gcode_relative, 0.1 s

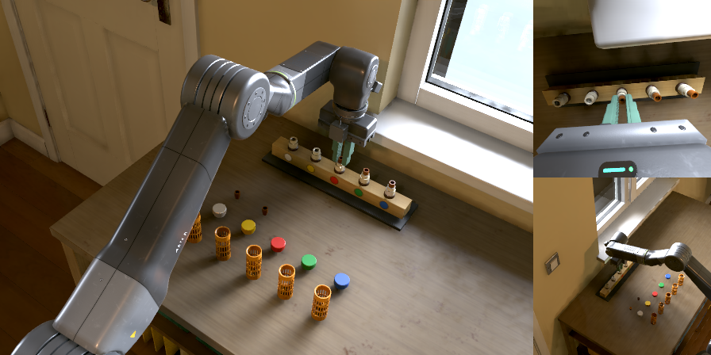R 782 2 82, 0 0 -100, 1 -100 0, 12. Base. Camera -86 -402 940, 59 40 -70, 59 -81 3

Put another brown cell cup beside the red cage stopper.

G91 G1 X0.8 Y0.6 Z2.0 A0.0 B0.0 C0.0 S9.4
